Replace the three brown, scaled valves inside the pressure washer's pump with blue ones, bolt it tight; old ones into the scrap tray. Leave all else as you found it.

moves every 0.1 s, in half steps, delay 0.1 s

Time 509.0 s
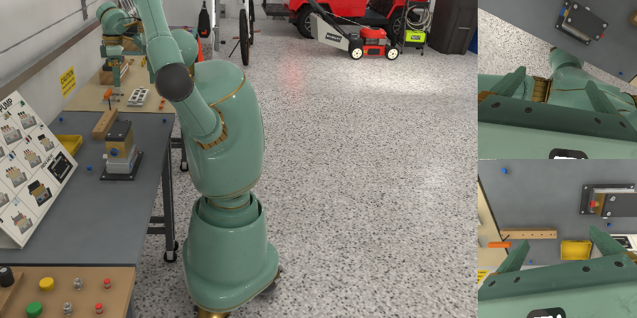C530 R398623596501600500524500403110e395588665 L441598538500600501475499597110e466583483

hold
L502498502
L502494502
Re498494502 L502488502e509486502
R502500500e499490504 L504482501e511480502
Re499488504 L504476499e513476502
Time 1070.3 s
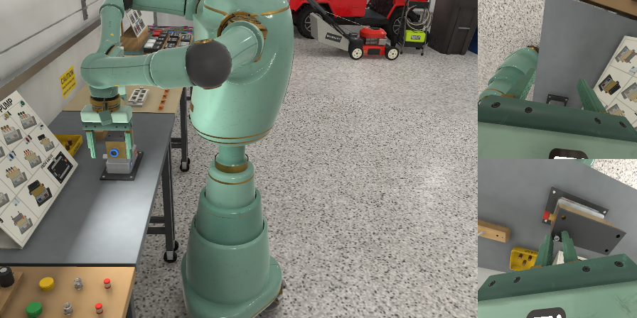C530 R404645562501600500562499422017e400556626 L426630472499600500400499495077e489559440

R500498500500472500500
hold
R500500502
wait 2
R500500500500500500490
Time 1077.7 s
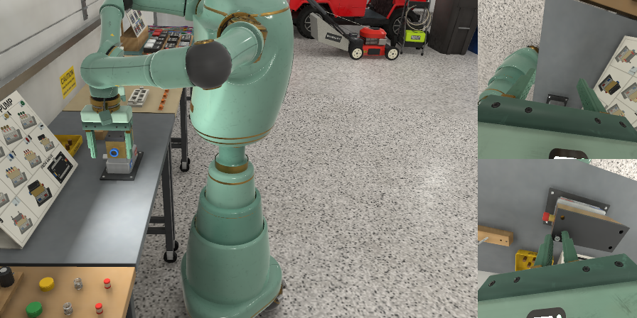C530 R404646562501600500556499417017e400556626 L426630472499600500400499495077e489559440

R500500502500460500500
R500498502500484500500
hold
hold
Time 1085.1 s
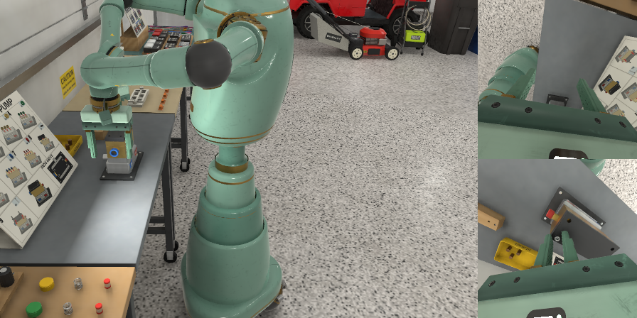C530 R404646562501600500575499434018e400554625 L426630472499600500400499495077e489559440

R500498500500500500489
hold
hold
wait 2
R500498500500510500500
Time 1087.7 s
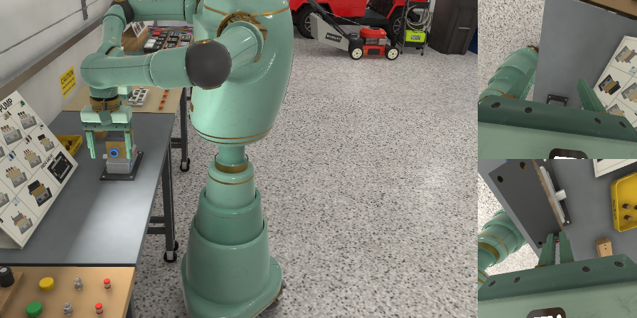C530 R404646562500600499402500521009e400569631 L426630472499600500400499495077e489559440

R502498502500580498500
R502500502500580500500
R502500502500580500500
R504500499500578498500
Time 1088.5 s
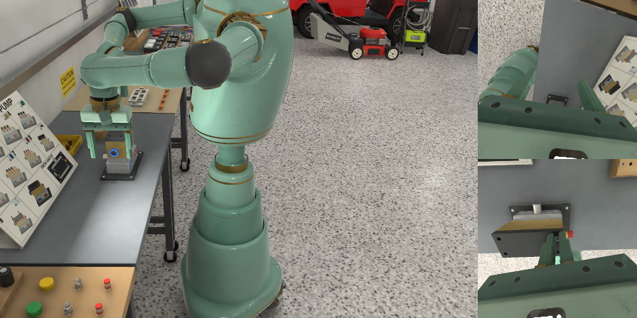C530 R404646562499600499486501599009e401578633 L426630472499600500400499495077e489559440

R502498502500578498500
R502498500500578498500
R502498500500580500500
R502498500500580500500
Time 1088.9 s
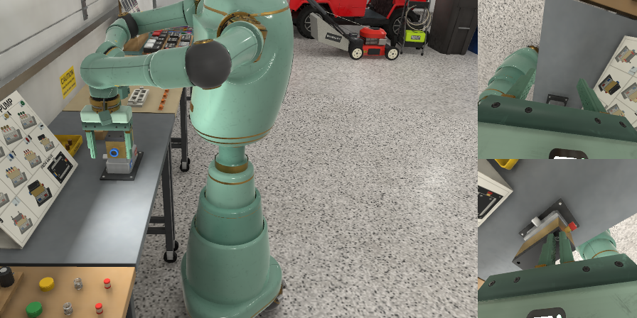C530 R404646562499600500545501589009e402583634 L426630472499600500400499495077e489559440

R502498500500580498500
R502498500500580498500
R504498499500578500500
R502498500500568500500
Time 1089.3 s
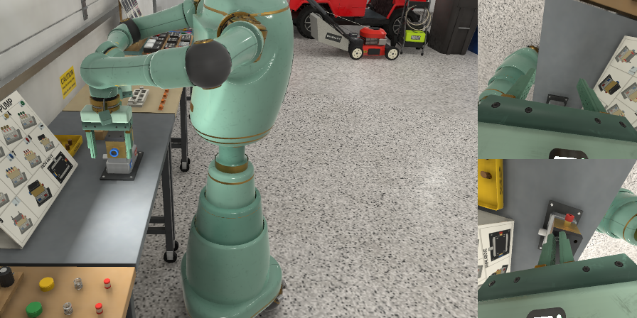C530 R404646562500600500588500547009e403588635 L426630472499600500400499495077e489559440

R502498500500552498500
R502498500498532498500
hold
R502498500500502500500
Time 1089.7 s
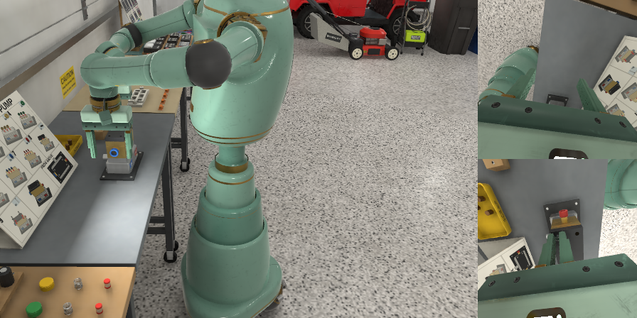C530 R404646562500600500600500508008e405591635 L426630472499600500400499495077e489559440

hold
R502498500500500500509
hold
hold
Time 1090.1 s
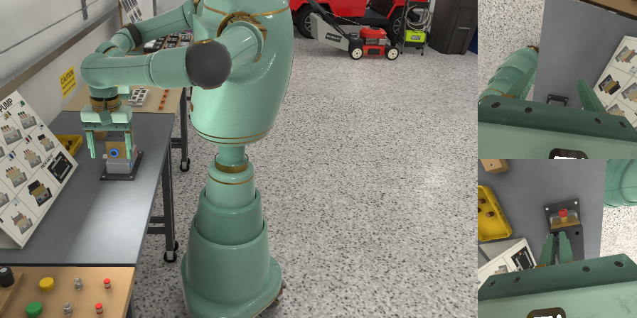C530 R404646562500600500600500507010e405591635 L426630472499600500400499495077e489559440

hold
R500500500
R500500500500486500500
R500500500500464500500
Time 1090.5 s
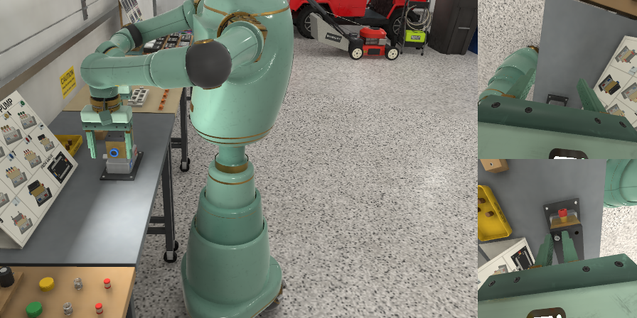C530 R404646562500600500600500508017e405591635 L426630472499600500400499495077e489559440

R500500500500438500500
R502500502500414500500
R500498502500402502500
R500498502500398502500e492476500
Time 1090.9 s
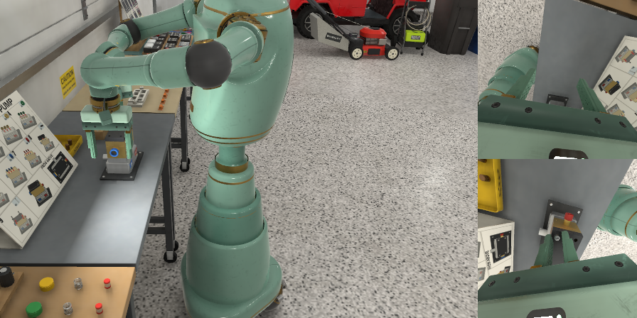C530 R404646562500600500582500558017e403587635 L426630472499600500400499495077e489559440

R502498500500398500500
R502500500500398500500
R500500500500398500500
R502498502500398500500
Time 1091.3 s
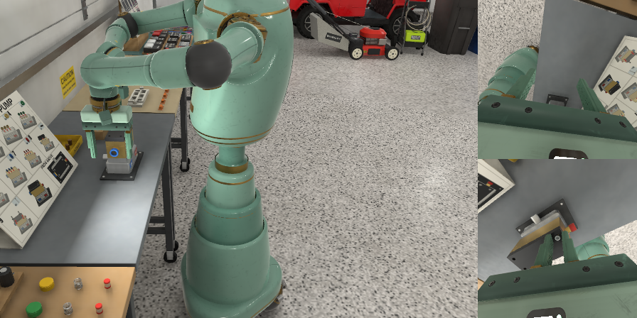C530 R404646562499600500517500598017e401582634 L426630472499600500400499495077e489559440

R502498500498398500500
R500498500498396500500
R500498500500396502500
R500500502500398502500
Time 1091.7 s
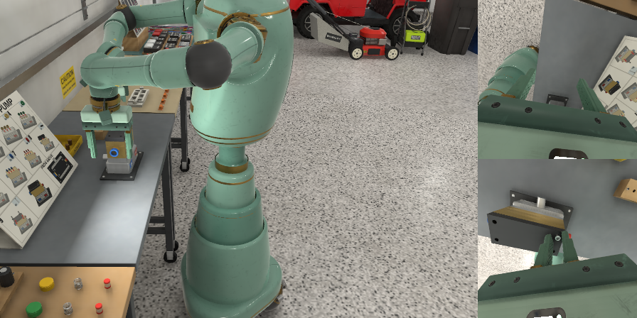C530 R404646562499600499442501582017e400575633 L426630472499600500400499495077e489559440

R500500502500398500500
R500498500500398500500
R500498500500398500500
R500500500500398500500
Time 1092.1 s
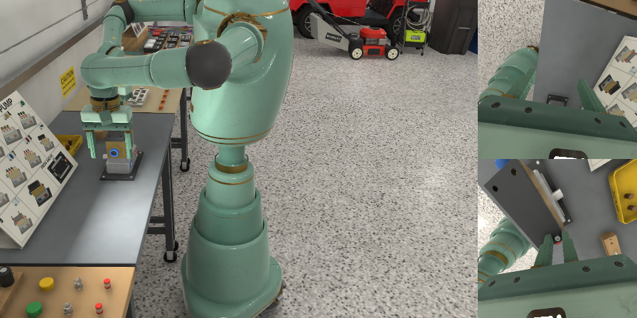C530 R404646562500600499401500517017e400569631 L426630472499600500400499495077e489559440

R500500500500398500500
R502498500500398500500
R502498500500398500500
R500498500500398502500
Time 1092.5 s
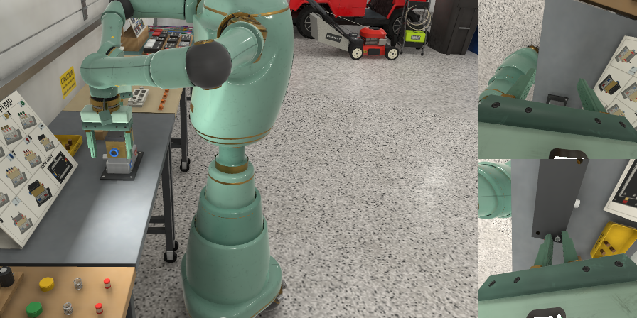C530 R404646562501600499418500443017e400564629 L426630472499600500400499495077e489559440

R500500502498396500500
R500500502500396500500
R500500502500398500500
R500498500500398500500
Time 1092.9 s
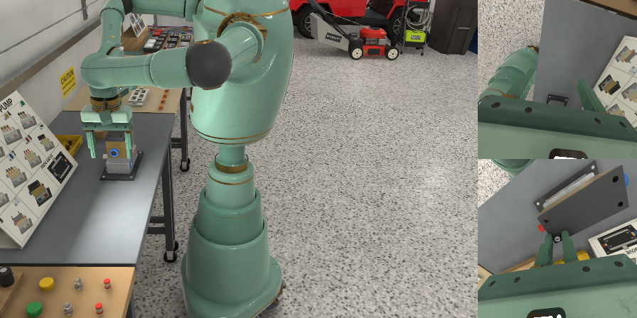C530 R404646562501600499483499401017e400560627 L426630472499600500400499495077e489559440

R500498500500398502500
R500498500500398502500
R502500502500410500500
R500500502500432500500
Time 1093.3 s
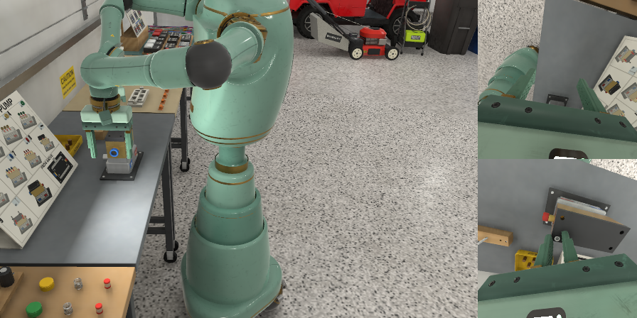C530 R404646562501600500556499417017e400556625 L426630472499600500400499495077e489559440

R502500502500460500500
R502498500500484500500
hold
hold
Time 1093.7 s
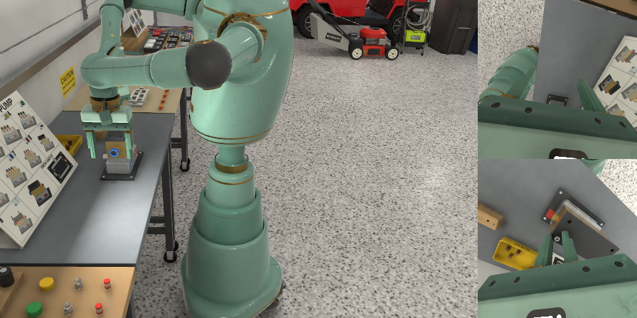C530 R404646562501600500576499435017e400554625 L426630472499600500400499495077e489559440

R500500500500500500489
hold
hold
hold
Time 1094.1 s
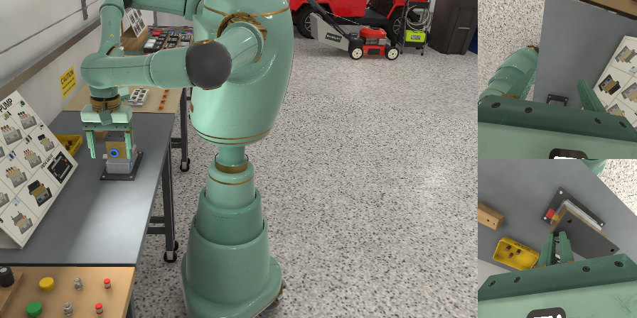C530 R404646562501600500576499435009e400554625 L426630472499600500400499495077e489559440

hold
R502500500500512500500
R502500500500528500500
R502500500500548500500
R502500500500566500500
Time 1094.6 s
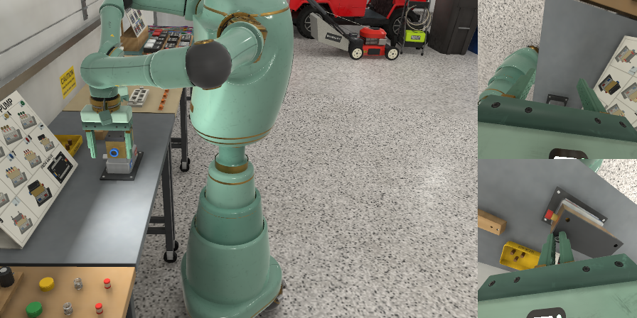C530 R404646562501600500565500424009e400555625 L426630472499600500400499495077e489559440

R502500500500576498500
R500500502500580498500
R500500502500580500500
R500498500500580500500
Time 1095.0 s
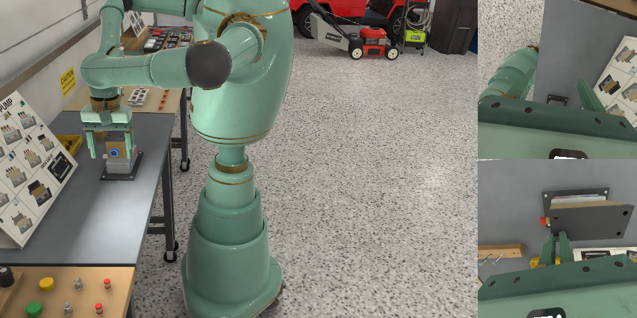C530 R404646562501600500513500401009e400557626 L426630472499600500400499495077e489559440

R502498500500580500500
R502498500500580500500
R502498500498580500500
R502498500498580498500e498522513
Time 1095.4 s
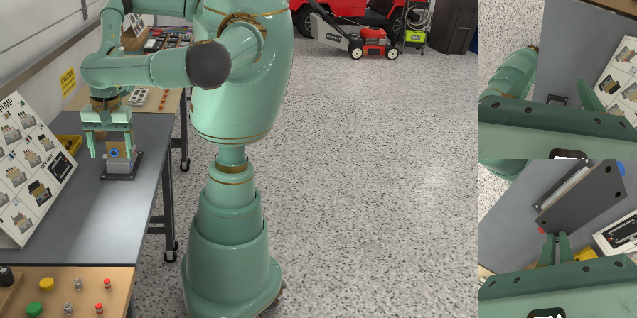C530 R404646562500600499454500411009e400560627 L426630472499600500400499495077e489559440

R502498500500578498500e498522511
R502498500500578500500
R502498500500580500500
R502498500500580498500
